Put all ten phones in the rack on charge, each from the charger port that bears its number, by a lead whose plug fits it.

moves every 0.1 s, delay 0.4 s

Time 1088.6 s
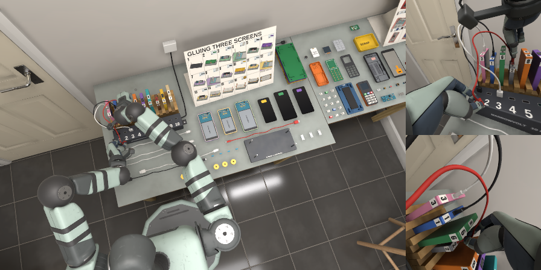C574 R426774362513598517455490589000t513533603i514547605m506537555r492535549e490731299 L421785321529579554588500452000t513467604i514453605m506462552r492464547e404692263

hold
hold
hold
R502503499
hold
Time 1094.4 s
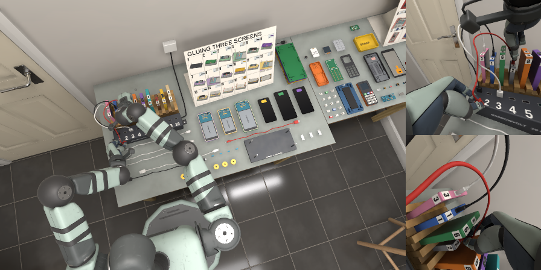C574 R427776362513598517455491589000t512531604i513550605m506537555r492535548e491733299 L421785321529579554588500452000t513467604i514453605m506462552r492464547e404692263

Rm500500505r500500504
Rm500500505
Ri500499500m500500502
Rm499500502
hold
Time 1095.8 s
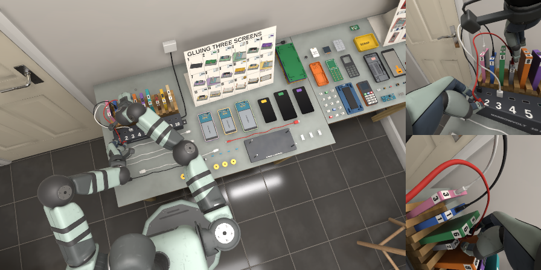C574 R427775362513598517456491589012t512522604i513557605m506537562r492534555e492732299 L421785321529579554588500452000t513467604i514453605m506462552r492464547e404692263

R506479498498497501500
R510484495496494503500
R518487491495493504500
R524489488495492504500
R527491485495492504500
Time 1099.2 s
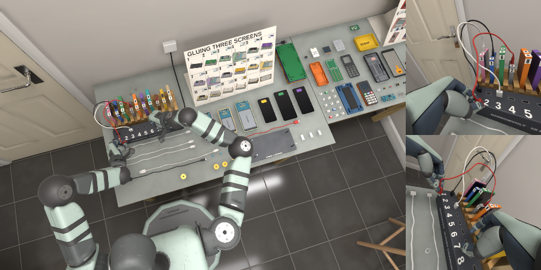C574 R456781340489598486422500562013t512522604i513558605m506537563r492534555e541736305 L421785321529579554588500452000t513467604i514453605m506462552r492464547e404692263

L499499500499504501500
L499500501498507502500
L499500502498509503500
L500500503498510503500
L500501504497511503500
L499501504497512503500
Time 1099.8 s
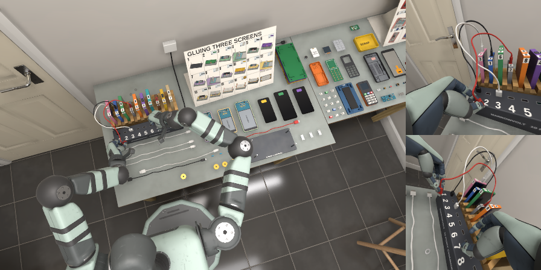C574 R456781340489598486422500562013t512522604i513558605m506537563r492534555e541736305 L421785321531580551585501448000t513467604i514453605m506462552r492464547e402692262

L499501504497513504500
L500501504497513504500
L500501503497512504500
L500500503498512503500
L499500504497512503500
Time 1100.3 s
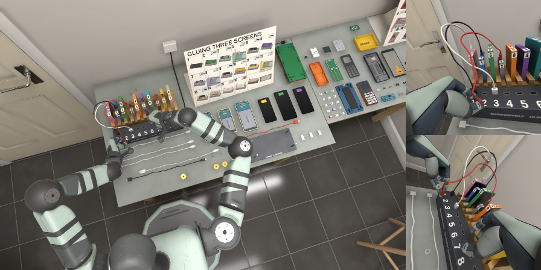C574 R456781340489598486422500562013t512522604i513558605m506537563r492534555e541736305 L421786324535584541573503431000t513467604i514453605m506462552r492464547e395691259

L500501505497512504500
L500502504497512504500
L501501504497512504500
L500501503497512504500
L500501503498512504500
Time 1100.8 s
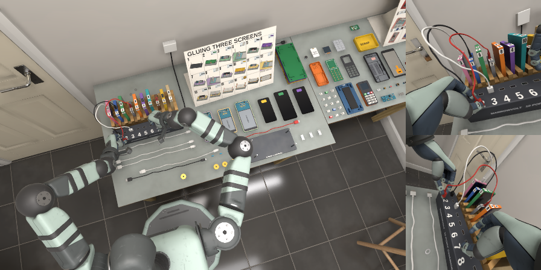C574 R456781340489598486422500562013t512522604i513558605m506537563r492534555e541736305 L421787326537588530558503419000t513467604i514453605m506462552r492464547e391691257

L500501504498512503500
L500500504497511503500
L500500503497510503500
L500500501498508502500
L500500501499505502500
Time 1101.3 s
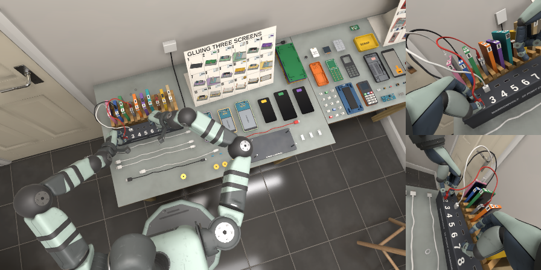C574 R456781340489598486422500562013t512522604i513558605m506537563r492534555e541736305 L421788328535592516537502407000t513467604i514453605m506462552r492464547e389692256

L500500500500503501500
hold
L500500499500500500500
L500499499
hold
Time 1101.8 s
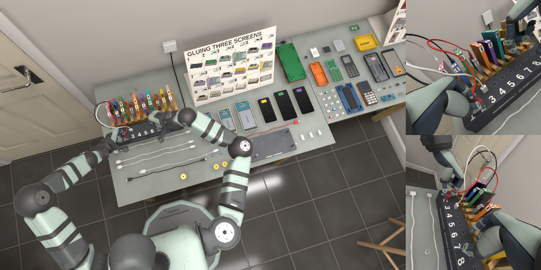C574 R456781340489598486422500562013t512522604i513558605m506537563r492534555e541736305 L421789329533594509525500403000t513467604i514453605m506462552r492464547e389693256

hold
L500501499
L500502499
L500502499
L500502499
L500502498
L500502498
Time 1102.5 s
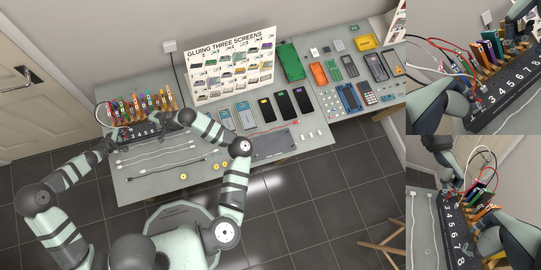C574 R456781340489598486422500562013t512522604i513558605m506537563r492534555e541736305 L421789329533594509525500403000t513467604i514453605m506462552r492464547e389693257

L500499499
hold
hold
hold
hold
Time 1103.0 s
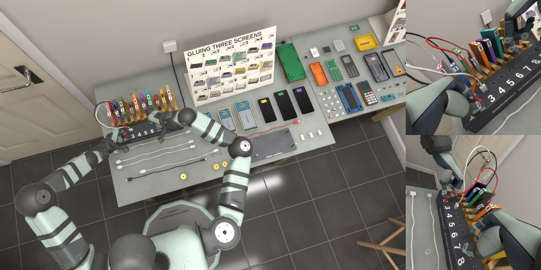C574 R456781339489599487422500562013t512522604i513558605m506537563r492534555e541736305 L421790329533594509525501403000t513467604i514453605m506462552r492464547e389693257

hold
L500500499t502480492i504521490
L500501498t502482492i503519491
L500502498t502484493i503517492
Lt502485494i502516493
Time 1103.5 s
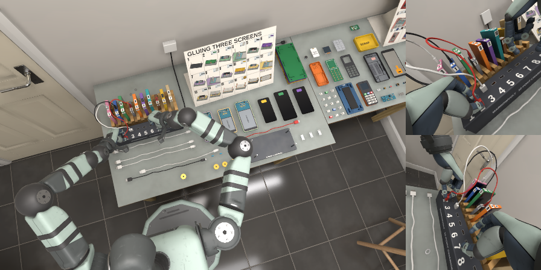C574 R456781340489598486422500562013t512522604i513558605m506537563r492534555e541736305 L421790329533594509525500403000t513467604i514453605m506462552r492464547e389693257

L500502499
Lt502486495i499515493
L500502499t504487495
Lt507487496
Lt511487496i499512495
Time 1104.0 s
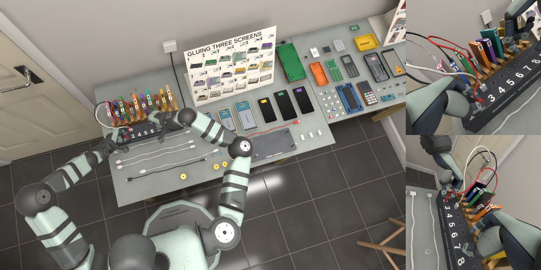C574 R456781340489599487422500562013t512522604i513558605m506537563r492534555e541736305 L421790329533594509525500403000t512467604i520454605m506462552r492464547e389694257

Lt512486495i500511495
Li501510496
hold
L500502498499500501500t507484494i502509496
L501502498498500504500
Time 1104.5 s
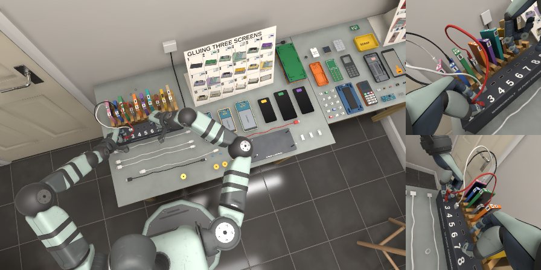C574 R456781340489598486422500562013t512522604i513558605m506537563r492534555e541736305 L421790329533594509525501403000t510470605i514455604m506462552r492464547e389694257

L501502498497500506500
L501502499497500508500
L501502499498500508500
L501502498498500508500i501511496
L501502498497500507500
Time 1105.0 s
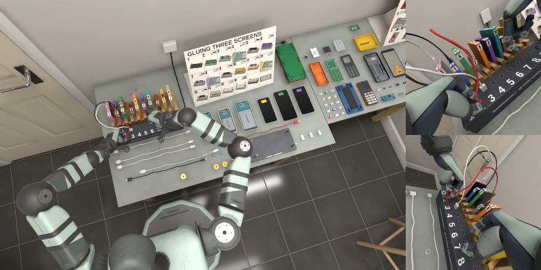C574 R456781340489599486422500562013t512522604i513558605m506537563r492534555e541736305 L421790329530595508525500403000t513470605i515455604m506462552r492464547e390693258

L501503498497500507500
L501503498497500508500
L501502498497500508500
L501503498497500508500
L501503498497500508500
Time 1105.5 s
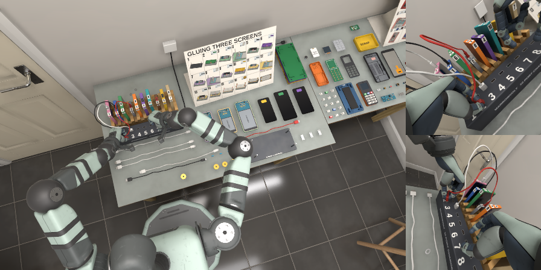C574 R456781340489598486422500562013t512522604i513558605m506537563r492534555e541736305 L421790329516599504525500403000t514469605i515454605m506462552r492464547e399690260

L501503498498500507500
hold
L500503498499500501500
hold
Lt501486495
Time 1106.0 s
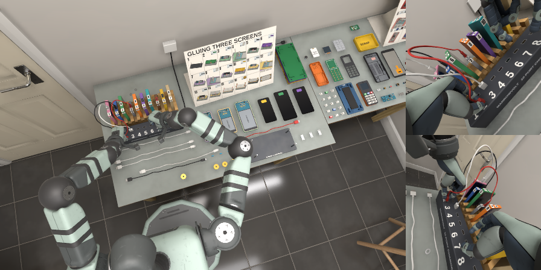C574 R456781340489598486422500562013t512522604i513558605m506537563r492534555e541736305 L421790329503600500525500403000t516469604i515454605m506462552r492464547e408689262

hold
hold
L500499498t502483493i502515493
L500498498t502476489i503521489
L500498499i503522488
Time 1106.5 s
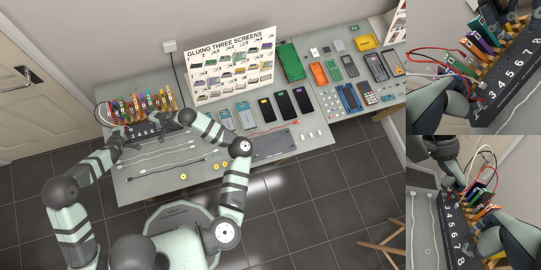C574 R456781340489598486422500562013t512522604i513558605m506537563r492534555e541736305 L421790330502600500525499403000t516469604i515454605m506462552r492464547e408689262

L500497500t503476488i502522488
L498496504
L496497507
L495499509
L496500509
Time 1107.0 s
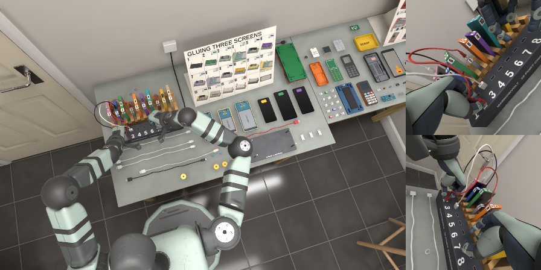C574 R456781340489598486422500562013t512522604i513558605m506537563r492534555e541736305 L421790330502600499525499403000t515468604i514454605m506462552r492464547e408689262

L496500508
L497501506
L497501504t501476489
L498501503
hold
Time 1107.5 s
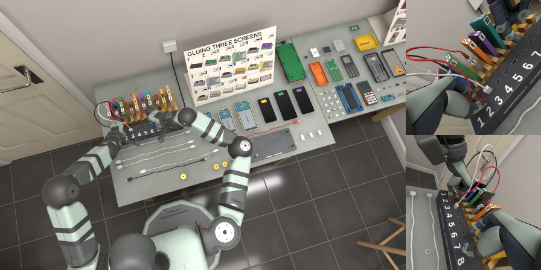C574 R456781340489598486422500562013t512522604i513558605m506537563r492534555e541736305 L420789334502600499525499403000t515468604i514454605m506462552r492464547e408690263

hold
hold
hold
hold
hold
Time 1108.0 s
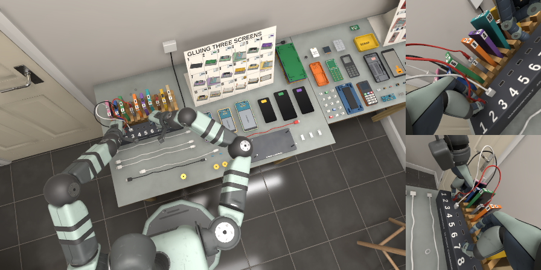C574 R456781340489598486422500562013t512522604i513558605m506537563r492534555e541736305 L419790336502600499525499403000t514468604i514454605m506462552r492464547e408692264

hold
hold
L499499498
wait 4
L500499499500500501500
L500499500501500502500
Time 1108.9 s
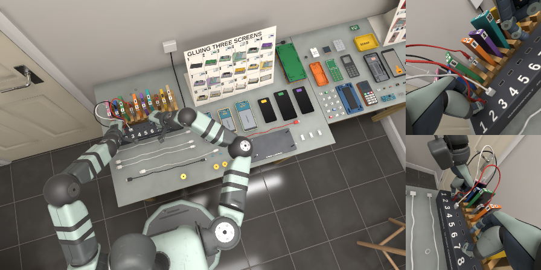C574 R456781340489598486422500562013t512522604i513558605m506537563r492534555e541736305 L418790336502600499525499403000t514468604i514454605m506462552r492464547e408692264

L500498500502500502500
L500499499502500502500
L501499499502500503500
L501499499502500503500
L501498499501500503500
L500498499501500502500
L500499500
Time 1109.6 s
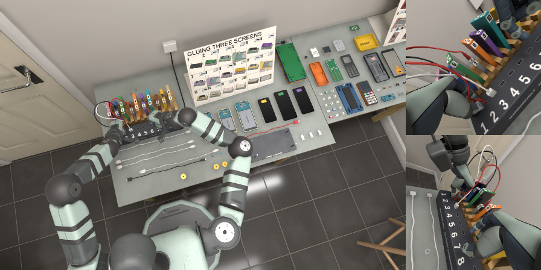C574 R456781340489598486422500562013t512522604i513558605m506537563r492534555e541736305 L418790336499600501525502403000t514468604i514454605m506462552r492464547e410692264

hold
hold
hold
hold
hold
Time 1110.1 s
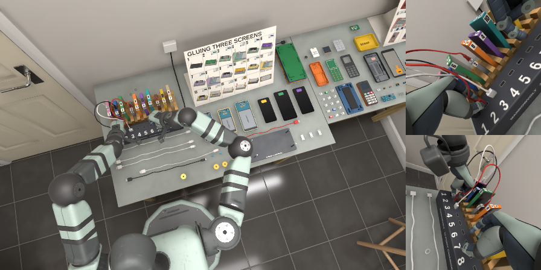C574 R456781340489598486422500562013t512522604i513558605m506537563r492534555e541736305 L419789336495600503524504403000t514468604i514454605m506462552r492464547e411691264

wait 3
L500500499
hold
L500501499
L500501498
L499502498
hold
L499502499
hold
L500499499
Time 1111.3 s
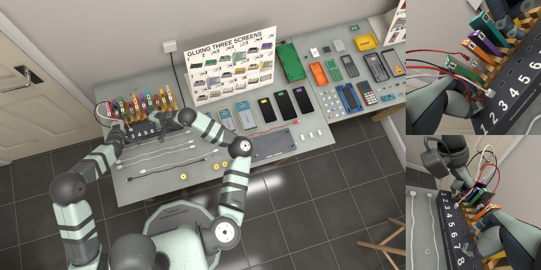C574 R456781340489598486422500562013t512522604i513558605m506537563r492534555e541736305 L419790336495600503524504403000t514468604i514454605m506462552r492464547e412692264

L499499499
hold
hold
hold
hold
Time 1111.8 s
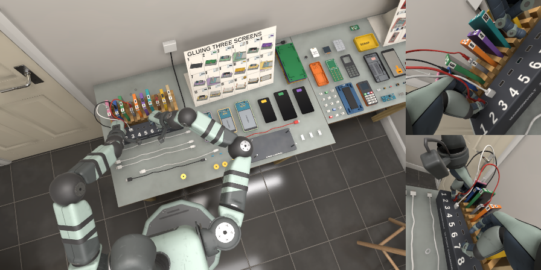C574 R456781340489598486422500562013t512522604i513558605m506537563r492534555e541736305 L419790337495600503524504403000t514468604i514454605m506462552r492464547e412692264

Lt502474487i505524487
L500501498t504466480i507531480
L500502498t504465479i508532478
L500502498
L500503498
hold
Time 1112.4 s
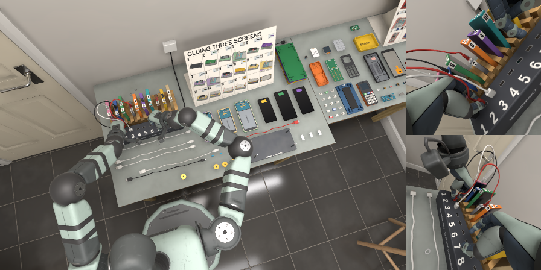C574 R456781340489598486422500562013t512522604i513558605m506537563r492534555e541736305 L419790337495600503524504403000t514468604i514454605m506462552r492464547e411692264

hold
hold
hold
hold
L499503498
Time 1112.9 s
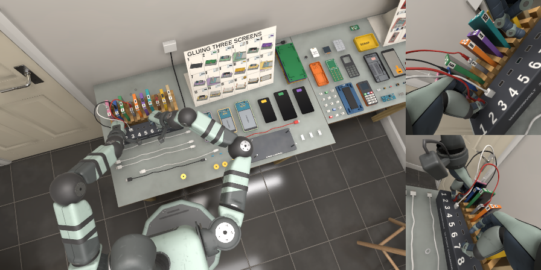C574 R456781340489598486422500562013t512522604i513558605m506537563r492534555e541736305 L419790336495600504524505403000t514467604i514454605m506462552r492464547e412692265

L499504498
L499506498
hold
L498507498
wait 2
L497507498
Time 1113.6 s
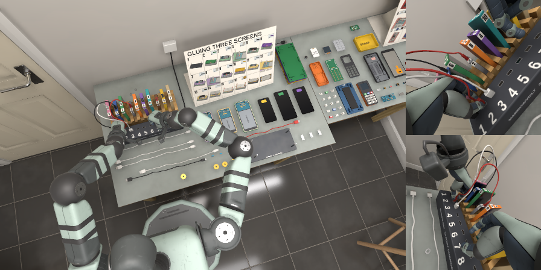C574 R456781339489598487422500562013t512522604i513558605m506537563r492534555e541736305 L419791337495600504524505403000t514467604i514454605m506462552r492464547e412693265

hold
L497507497
L497508497
hold
L497507497
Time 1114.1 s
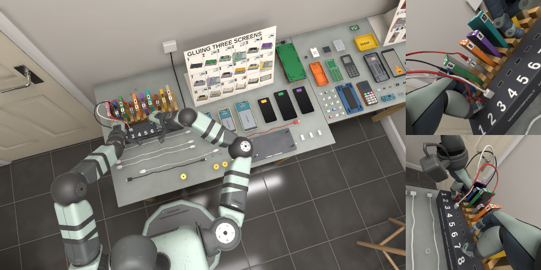C574 R456781339489598487422500562013t512522604i513558605m506537563r492534555e541736305 L419791337495600504524505403000t514467604i514454605m506462552r492464547e412693265

hold
hold
L497508497
hold
hold
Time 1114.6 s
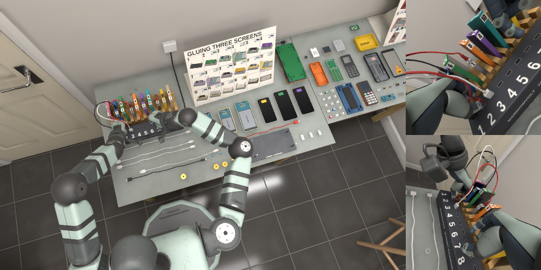C574 R456781339489598487422500562013t512522604i513558605m506537563r492534555e541736305 L420791337495600504524505403000t514467604i514454605m506462552r492464547e412693265

Lt503467480i507531479
L496506497t503469482i507530481
L496504497t503471484i506528483
L496503497t503472485i506528484
L495503497t502472486i506527485
Lt502473486
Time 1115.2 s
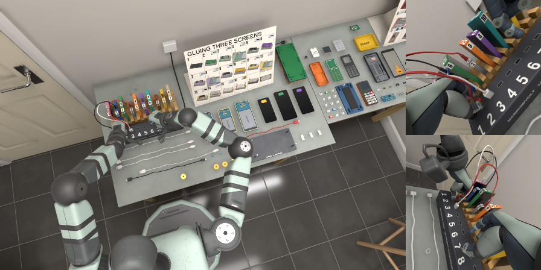C574 R456781339489598487422500562013t512522604i513558605m506537563r492534555e541736305 L420791337495600504524505403000t514467604i514454605m506462552r492464547e412693265

L496503497i506526485
L496502498
L496502498t502474487
L496503498
L496502497
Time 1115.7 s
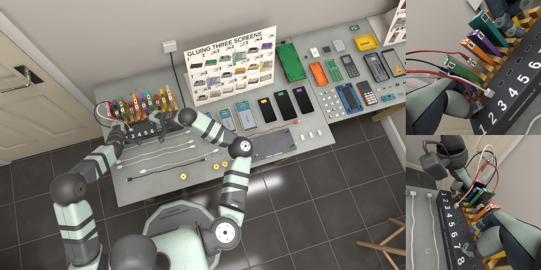C574 R456781340489598486422500562013t512522604i513558605m506537563r492534555e541736305 L419791336495600504524505403000t514467604i514454605m506462552r492464547e411692265

Li505525486
hold
hold
hold
hold
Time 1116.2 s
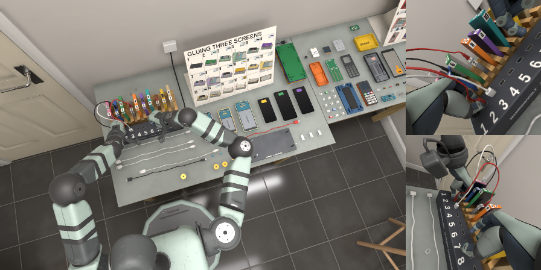C574 R456781340489598486422500562013t512522604i513558605m506537563r492534555e541736305 L418790336495600504524505403000t514468604i514454605m506462552r492464547e411692264

L498502498
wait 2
L498503498t503468481i507531479
L498504499t503466480i507533478
L498505499t503466479i507533477
L498506498
hold
L498505498
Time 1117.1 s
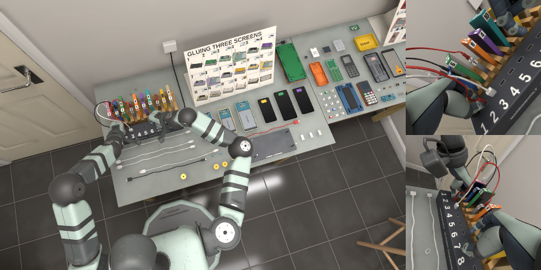C574 R456781340489598486422500562013t512522604i513558605m506537563r492534555e541736305 L418790336495600504524505403000t515468604i514454605m506462552r492464547e411692264

L498506498
hold
hold
L498506498
hold
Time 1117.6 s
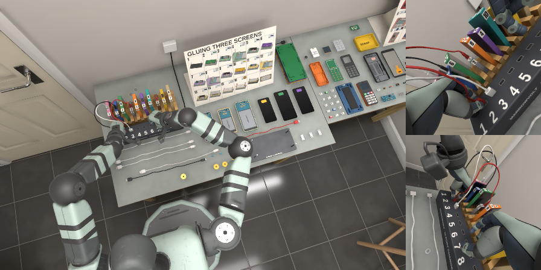C574 R456781340489598486422500562013t512522604i513558605m506537563r492534555e541736305 L418791336495600504524505403000t514467604i514454605m506462552r492464547e411693265

L498507498
hold
hold
hold
hold
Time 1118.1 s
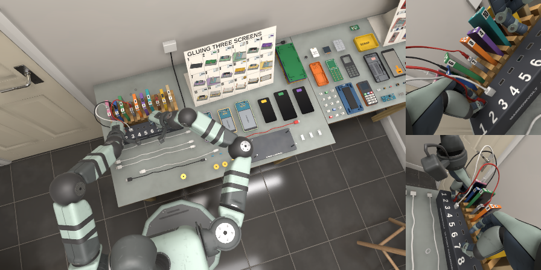C574 R456781339489598487422500562013t512522604i513558605m506537563r492534555e541736305 L418791337496600504524505403000t514467604i514454605m506462552r492464547e411693265

hold
L499507497
L499508497
hold
L499507498
L499507497
L498507497
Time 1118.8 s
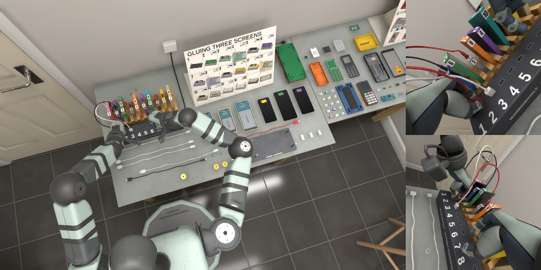C574 R456781339489598487422500562013t512522604i513558605m506537563r492534555e541736305 L418792336495600504524505403000t514467604i514454605m506462552r492464547e411694265

hold
L498508498t505467480
hold
L498509497
hold
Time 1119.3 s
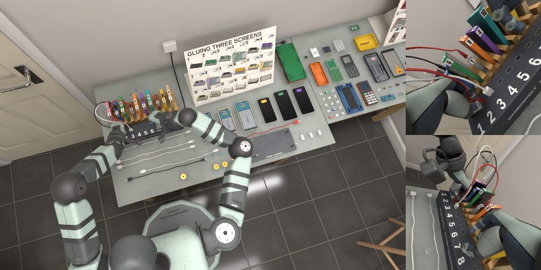C574 R456781339489598487422500562013t512522604i513558605m506537563r492534555e541736305 L418793337495600504524505403000t514467604i514454605m506462552r492464547e411694265

hold
hold
hold
hold
L498508498t504470484i507530481
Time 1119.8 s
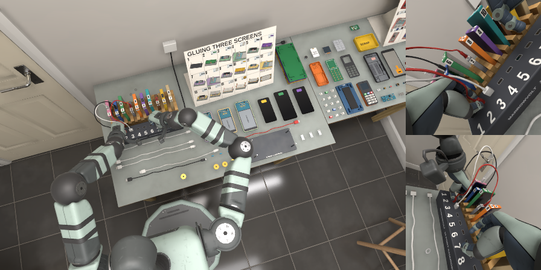C574 R456781339489598487422500562013t512522604i513558605m506537563r492534555e541736305 L418793337495600504524505403000t514467604i514454605m506462552r492464547e411694266

L498505498t503475488i505526485
L498503498t503478490i505523488
L498502497t502479491i504521489
L498501497t502480492i504520491
Lt502481492i504519491
L498500497t502482493i504518492
Lt502483493i504518492
Li503517492
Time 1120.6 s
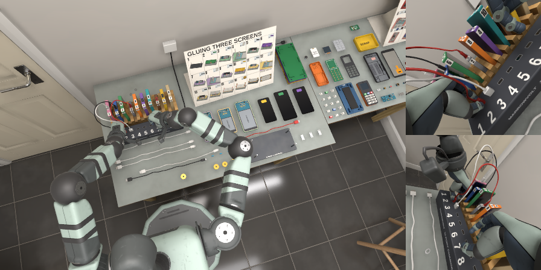C574 R456781340489598486422500562013t512522604i513558605m506537563r492534555e541736305 L418792337495600504524505403000t514468604i514454605m506462552r492464547e411694265

Lt501484494
hold
Lt500483493i501516492
hold
hold
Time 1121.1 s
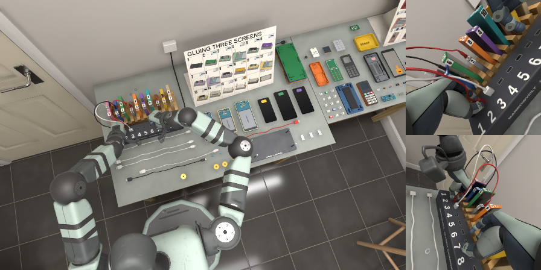C574 R456781340489598486422500562013t512522604i513558605m506537563r492534555e541736305 L418792336495600503524504403000t515468604i516453605m506462552r492464547e411693265

L499499499
hold
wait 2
Lt500489496i502511496
Lt500497499i500503499
Lt500501500i500499500
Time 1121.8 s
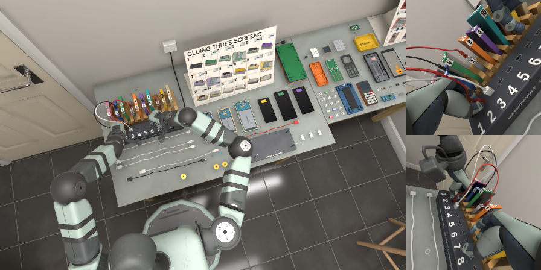C574 R456781340489598486422500562013t512522604i513558605m506537563r492534555e541736305 L418792336495600503524504403000t514468604i514453605m506462552r492464547e411693265

hold
Lt500501500i500499500
hold
Lt499503500i499497500
Lt499508500i499493500m500501504r500501503
Lr500501504
Lt499505500m500501506r500500505
Lm500500504r500501505
Lm500499503r500501504
Lm499499503r500501503
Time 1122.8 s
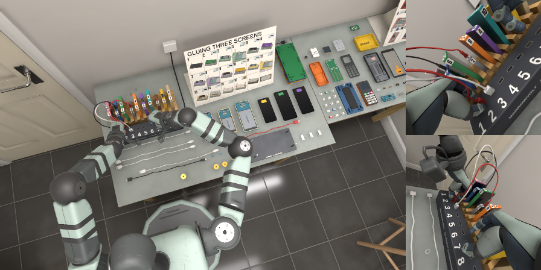C574 R456781340489598486422500562013t512522604i513558605m506537563r492534555e541736305 L418792336495600503524504403007t514475605i513447605m506463555r492465548e411693265

hold
hold
L499496498m500500501
L498493498
L498488498
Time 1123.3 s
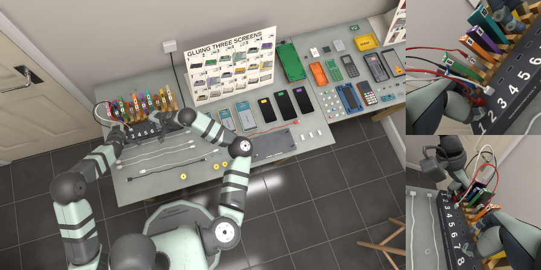C574 R456781340489598486422500562013t512522604i513558605m506537563r492534555e541736305 L418792336495600503524504403012t513478605i513444605m505463560r492466554e411693265

L498484498m500501501
L498480497
L498479495
L499483490
L501488486
